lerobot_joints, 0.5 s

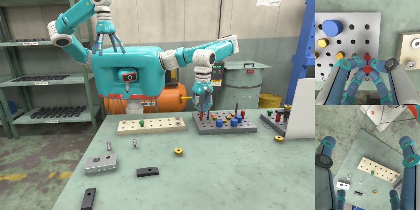R joints 121 21 -53 73 113 -115 -1, 352 39 322, 0 0 -100, 0 100 0, 126, tips 0 -73 123, 72 0 123, 0 72 123, -72 0 123. L joints 74 100 -69 111 -77 84 -3, 391 459 79, 0 0 -100, 85 -53 0, 10, tips 0 12 123, 12 0 122, 0 -12 122, -12 0 123. Torso joints 359. Base. Camera 1156 452 395, -91 -22 -36, -22 97 -4
{"right_j1.pos": 121.0, "right_j2.pos": 20.6, "right_j3.pos": -52.8, "right_j4.pos": 73.1, "right_j5.pos": 112.7, "right_j6.pos": -114.7, "right_j7.pos": -1.0, "right_grip.pos": 100, "right_thumb_x.pos": 0.0, "right_thumb_y.pos": -72.5, "right_thumb_z.pos": 123.2, "right_index_x.pos": 72.4, "right_index_y.pos": 0.0, "right_index_z.pos": 123.3, "right_middle_x.pos": 0.0, "right_middle_y.pos": 72.4, "right_middle_z.pos": 123.3, "right_ring_x.pos": -72.4, "right_ring_y.pos": 0.0, "right_ring_z.pos": 123.3, "left_j1.pos": 73.6, "left_j2.pos": 99.6, "left_j3.pos": -68.9, "left_j4.pos": 111.5, "left_j5.pos": -76.9, "left_j6.pos": 84.1, "left_j7.pos": -2.7, "left_grip.pos": 8, "left_thumb_x.pos": 0.0, "left_thumb_y.pos": 11.5, "left_thumb_z.pos": 122.8, "left_index_x.pos": 11.6, "left_index_y.pos": 0.0, "left_index_z.pos": 122.2, "left_middle_x.pos": 0.0, "left_middle_y.pos": -11.7, "left_middle_z.pos": 122.5, "left_ring_x.pos": -11.8, "left_ring_y.pos": 0.0, "left_ring_z.pos": 122.6, "t1.pos": 359.3, "forward.pos": 0.0, "left.pos": 0.0, "turn_left.pos": 0.0}

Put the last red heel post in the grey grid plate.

{"right_j1.pos": 121.0, "right_j2.pos": 20.6, "right_j3.pos": -52.8, "right_j4.pos": 73.1, "right_j5.pos": 112.7, "right_j6.pos": -114.7, "right_j7.pos": -1.0, "right_grip.pos": 100, "right_thumb_x.pos": 0.0, "right_thumb_y.pos": -72.5, "right_thumb_z.pos": 123.2, "right_index_x.pos": 72.3, "right_index_y.pos": 0.0, "right_index_z.pos": 123.3, "right_middle_x.pos": 0.0, "right_middle_y.pos": 72.3, "right_middle_z.pos": 123.3, "right_ring_x.pos": -72.3, "right_ring_y.pos": 0.0, "right_ring_z.pos": 123.3, "left_j1.pos": 73.2, "left_j2.pos": 99.7, "left_j3.pos": -69.0, "left_j4.pos": 111.7, "left_j5.pos": -77.1, "left_j6.pos": 83.6, "left_j7.pos": -2.7, "left_grip.pos": 0, "left_thumb_x.pos": 0.0, "left_thumb_y.pos": -4.4, "left_thumb_z.pos": 112.9, "left_index_x.pos": -5.4, "left_index_y.pos": -1.0, "left_index_z.pos": 112.2, "left_middle_x.pos": 1.0, "left_middle_y.pos": 11.3, "left_middle_z.pos": 106.5, "left_ring_x.pos": 10.4, "left_ring_y.pos": 0.0, "left_ring_z.pos": 108.8, "t1.pos": 359.3, "forward.pos": 0.0, "left.pos": 0.0, "turn_left.pos": 0.0}
